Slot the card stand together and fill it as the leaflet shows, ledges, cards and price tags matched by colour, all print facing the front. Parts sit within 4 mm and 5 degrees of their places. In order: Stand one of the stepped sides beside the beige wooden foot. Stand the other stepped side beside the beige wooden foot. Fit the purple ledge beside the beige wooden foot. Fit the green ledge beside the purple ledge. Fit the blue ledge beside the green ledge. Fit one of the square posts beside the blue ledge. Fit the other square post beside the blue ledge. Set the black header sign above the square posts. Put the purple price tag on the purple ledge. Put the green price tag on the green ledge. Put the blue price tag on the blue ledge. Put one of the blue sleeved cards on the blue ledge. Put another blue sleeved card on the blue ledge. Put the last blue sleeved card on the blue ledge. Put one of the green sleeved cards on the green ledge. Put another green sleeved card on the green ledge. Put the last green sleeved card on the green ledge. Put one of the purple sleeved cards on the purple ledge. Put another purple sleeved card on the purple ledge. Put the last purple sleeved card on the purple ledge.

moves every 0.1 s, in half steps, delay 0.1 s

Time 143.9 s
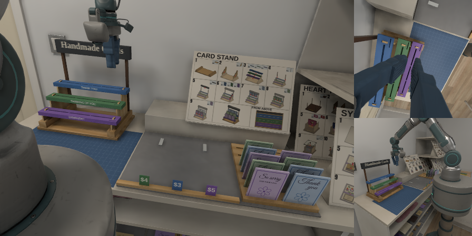C527 R444549441503600499487500401013e442438358

R571534428
R573534430
R573534432
R573534432500500500500
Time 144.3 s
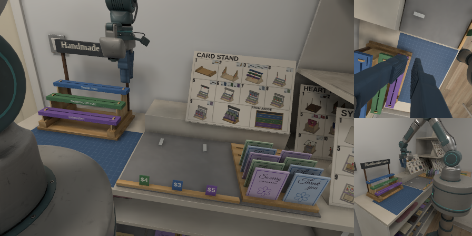C527 R463559424502600500487500401013e449434352

R571536430
R569540426
R567540426
R567538426500500500500
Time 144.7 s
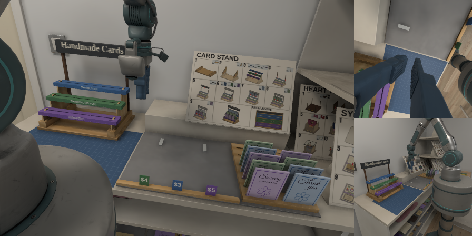C527 R477566412502600500487500401013e457433348

R567536426
R569536426
R571538426
R571538426
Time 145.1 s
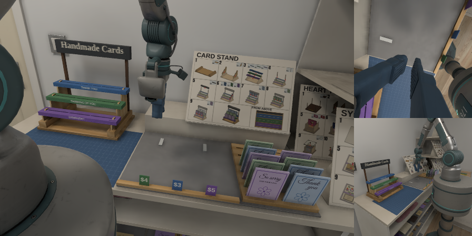C527 R494576394501600500487500401013e467434345

R569536428
R569536430500500500500
R571538428
R573542428
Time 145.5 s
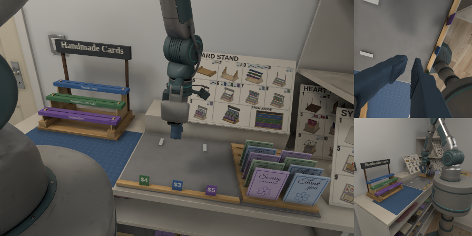C527 R510585379500600501487501401013e479438343

R571542428
R565540431
R558540438
R552540449
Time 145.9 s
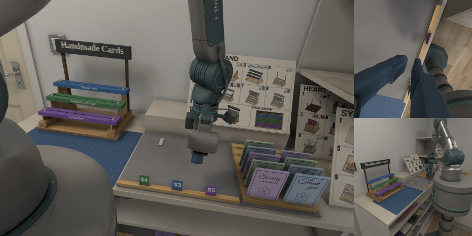C527 R525595363500600501487501401013e494444338

R538538465
R523534479
R511526489
R501514496500498500500
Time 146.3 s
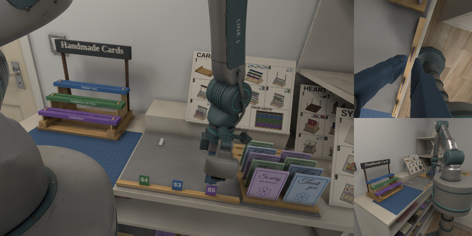C527 R534604355500600500487500401013e504451336

R498504498
hold
hold
hold
hold
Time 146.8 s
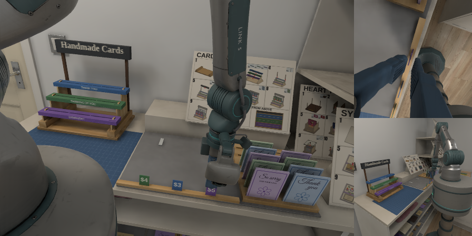C527 R534606355500600500488500401013e505452337

R498498500
R496498502
hold
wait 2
R498508498
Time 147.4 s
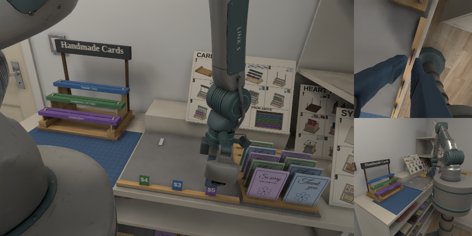C527 R534606355500600500488500401013e505452337

R496518499
R498530498
R500536498
R500530500
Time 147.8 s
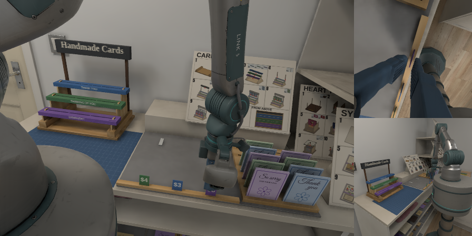C527 R533610355500600500488500401013e507456339

R498520498
R496508499
hold
hold
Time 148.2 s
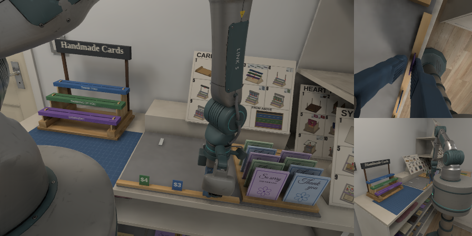C527 R534615356500600500488500401013e510460341

R500498498500500500487
hold
R498498498
hold
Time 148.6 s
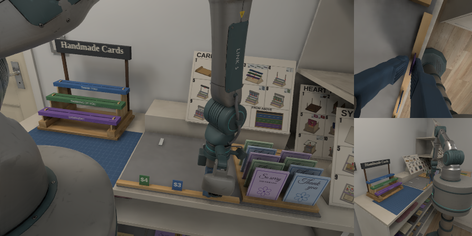C527 R534615356500600500488500401002e510460341

hold
hold
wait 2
R498488498
R498478498
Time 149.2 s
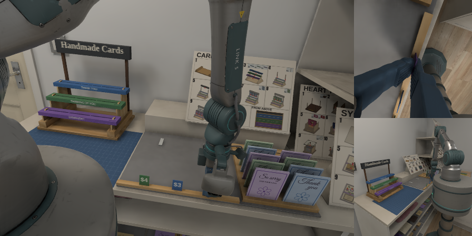C527 R534615356500600500488500401001e510460341

R498464498
R496456500
R483452512
R463456527
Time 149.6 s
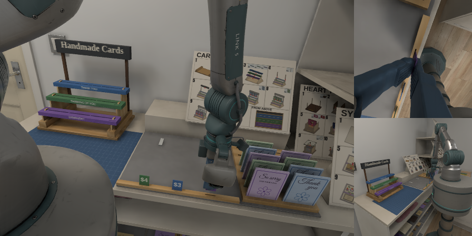C527 R533608357500600500488500401001e506455339

R441464546
R425472560
R416478567
R414482571
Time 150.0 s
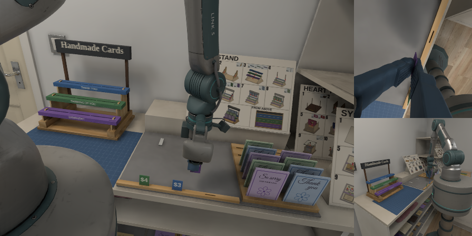C527 R522601366500600500487500401001e495448344

R412484570
R412486570
R412486572
R413486575
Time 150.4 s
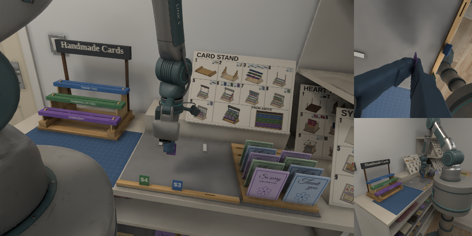C527 R501598383501600500488500401001e481445353

R412488573500502502500
R412488570
R412488568
R412486568
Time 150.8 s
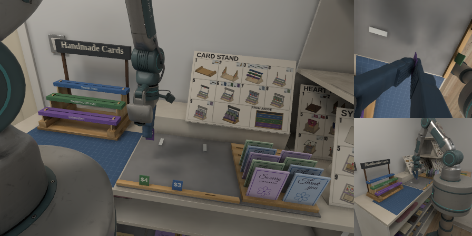C527 R482595400501600499487499401001e467445361

R412488568
R411486571502500502500
R411484571
R412482568
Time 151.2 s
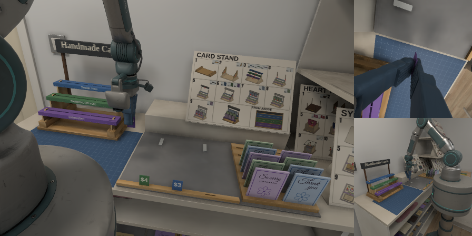C527 R463593415501600499487500401001e454446366

R418488566
R427496560
R443508544
R461518527
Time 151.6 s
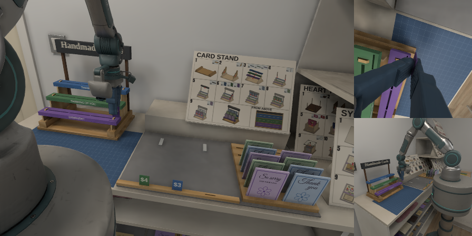C527 R446591429501600499487499401001e444450371

R480518515
R493516505
hold
hold
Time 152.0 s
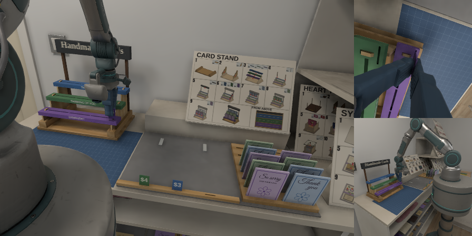C527 R442595432500600500487500401001e441454375

R499498496
hold
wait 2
R500500498
R500504498
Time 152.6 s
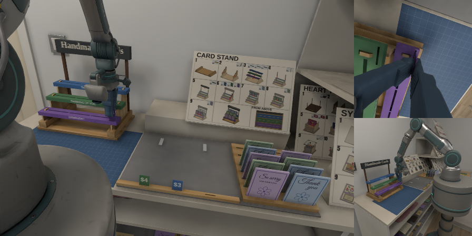C527 R442596432500600500487500401001e441454375

R500506498
R500506498
R500504498
R498504498
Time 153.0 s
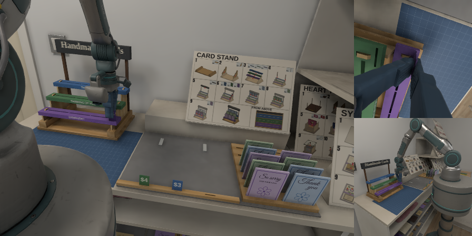C527 R442597432500600500487500401001e441455376

R498504498
R499506496
R499508496
R500510498
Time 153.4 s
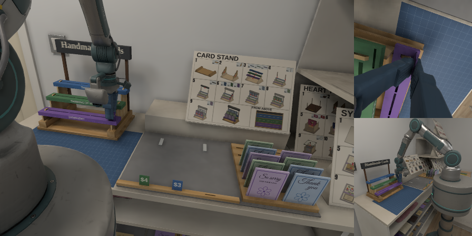C527 R442599432500600500487500401001e441456377

R498506498
R498502498
hold
hold
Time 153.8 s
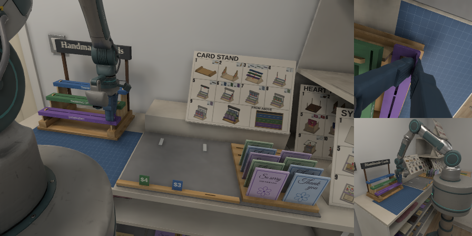C527 R442601432500600500487500401001e441457378

R500498498500500500514
R500498498500500500503
R499498496
R499498494
R499494494
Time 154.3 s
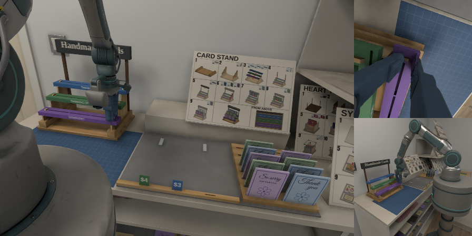C527 R442601432500600500487500401019e441457378

R499484496
R499472496
R499458496
R501452492500500500505
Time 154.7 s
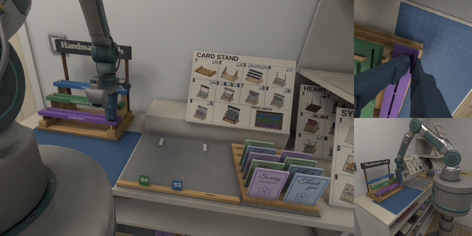C527 R442598431500600500487500401008e441455376

R509458479
R521472459
R536486439
R546496421
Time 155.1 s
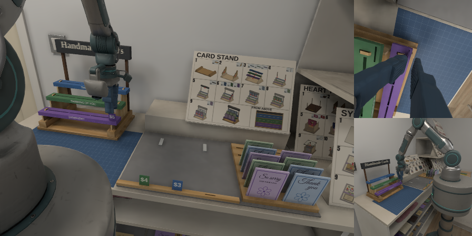C527 R444590428500600500487500401013e443448370

R549504413
R549510411
R549514413
R549514413
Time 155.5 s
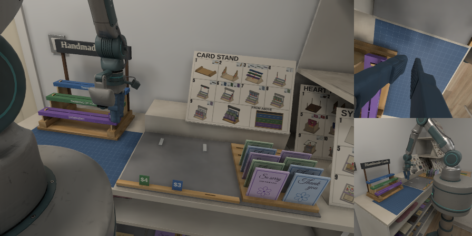C527 R454590411499600500487500401013e449443363

R551514410
R552512408
R552512406
R552512408
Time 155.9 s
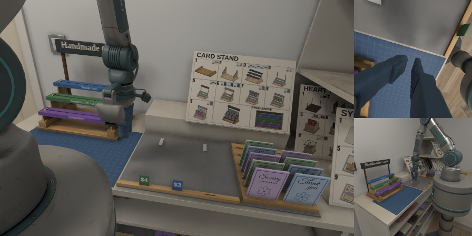C527 R467594390499600500487500401013e458440358

R549514413
R545516417500498498500
R543520426
R535522439
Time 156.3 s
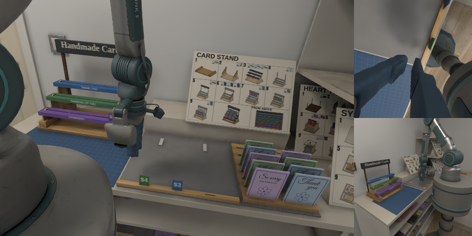C527 R478598371500600501487501401013e469440354

R523526459
R513526476
R505520489
R500512496
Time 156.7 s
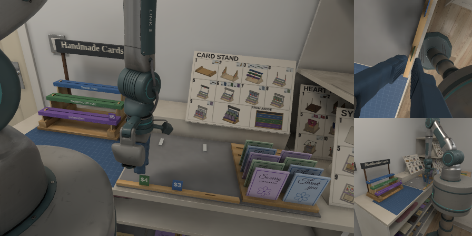C527 R483604362500600500488500401013e479445354

hold
hold
R500498498
hold
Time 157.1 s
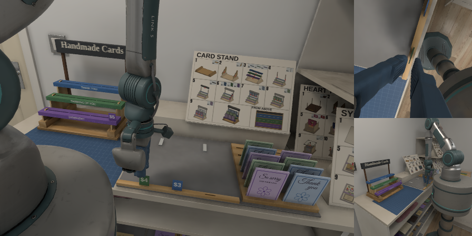C527 R483606361500600500488500401013e480446356

hold
R500508500
R500518500
R500530500
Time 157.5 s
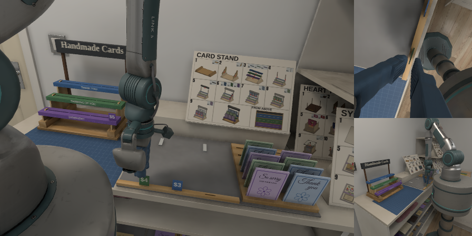C527 R484607362500600500488500401013e480447356

R500536500
R498532500
R498522500
hold
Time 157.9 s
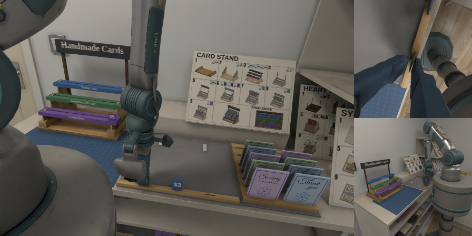C527 R484614362500600500488500401013e484455362

R500500498
R500498496500500500487
hold
R498498498
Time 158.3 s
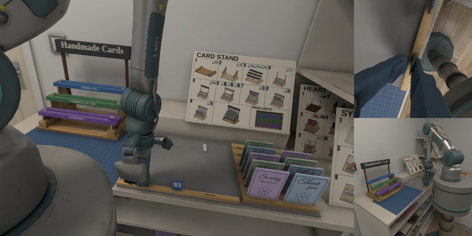C527 R484615362500600500488500401012e485456363

R498498498
hold
hold
R498488498
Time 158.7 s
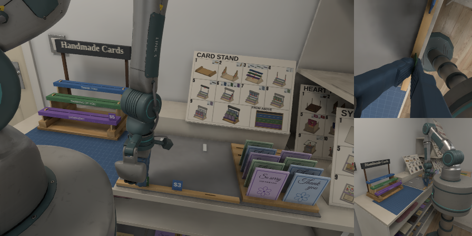C527 R484616362500600500488500401001e485456363

R498478498
R498464498
R496454500
R492450515
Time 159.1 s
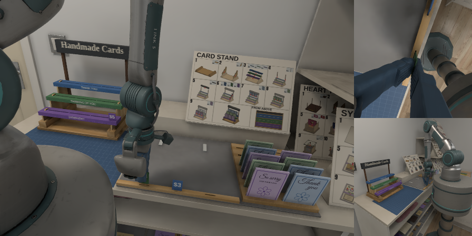C527 R484610363500600500488500401001e482452360

R484452534
R471458558
R463464577
R457466588
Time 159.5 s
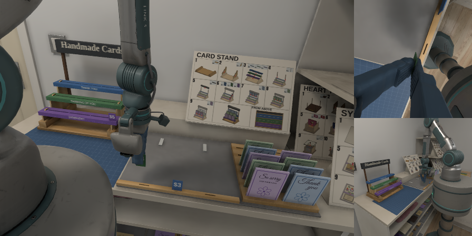C527 R479601372500600500488500401001e473443356

R455468590
R455470590
R455472590502502502500
R457472588
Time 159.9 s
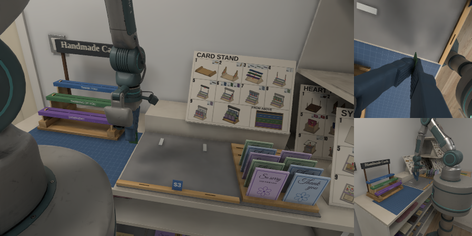C527 R470594392501600499488499401001e460441359

R459472584
R457472584
R455474585
R453474587
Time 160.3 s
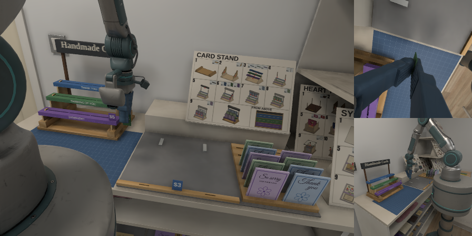C527 R461588412500600500487500401001e453442362

R453470587
R455468587
R459472584
R462478578
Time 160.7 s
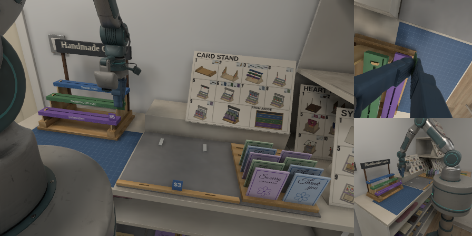C527 R451583431500600500487500401001e446446367

R465488567
R472502550
R480512535
R492516517
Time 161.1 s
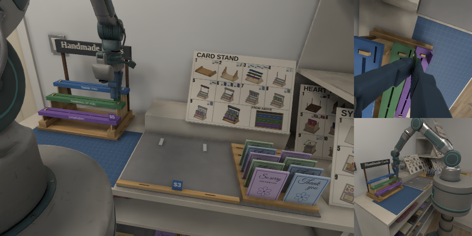C527 R444582445500600499487499401001e442452374

R498514502
hold
hold
hold
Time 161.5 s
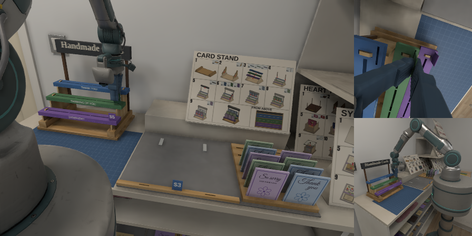C527 R444584447500600500487500401001e442455376

R500500498
R502506498
R502508498
R499506496
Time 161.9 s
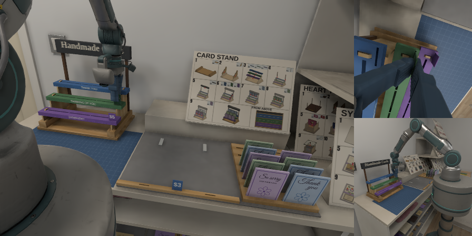C527 R444586447500600500487500401001e442456376

R497504496
R498504498
R498504498
R500506498
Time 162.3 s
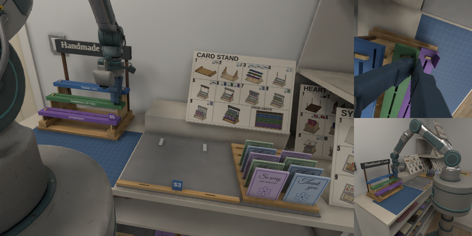C527 R444587447500600500487500401001e442457377

R500508498
R500510498
R497508496
R497502496
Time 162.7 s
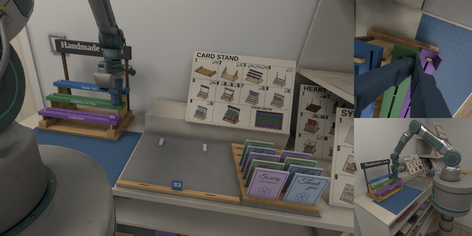C527 R444589447500600500487500401001e442458378

R500498498
hold
hold
hold
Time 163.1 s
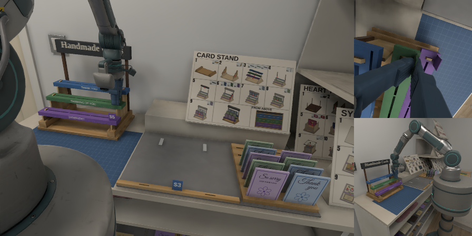C527 R444589447500600500487500401001e442458378

R497498496
hold
R497498496500500500514
R499498496500502500503
hold
R499496496500500500500
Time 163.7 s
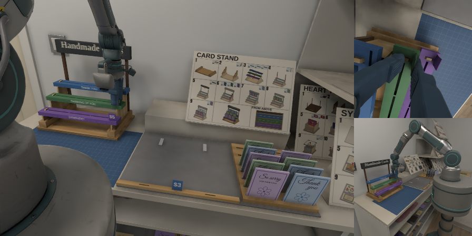C527 R444590447500600500486500401020e442458378

R497492494
R497482494
R499470496
R500456498
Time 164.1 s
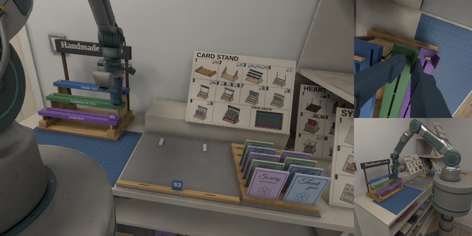C527 R444587446500600500486500401008e442457377

R505454491500500500505
R515460478
R528474458
R544492437
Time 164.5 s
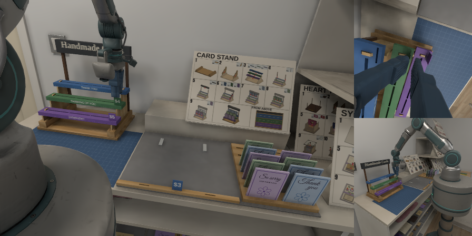C527 R447579443500600500486500401013e443451373

R556508420
R563514413
R563518413
R561520413
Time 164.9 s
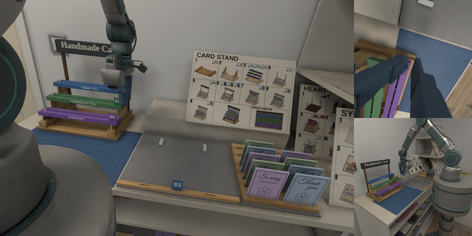C527 R459581426500600501486501401013e449444365

R560520411
R558520411
R558518411
R561514413
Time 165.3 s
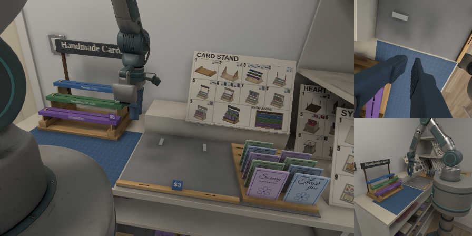C527 R473586407499600501486501401013e457441359

R561514415
R561516417
R561520417
R561520415
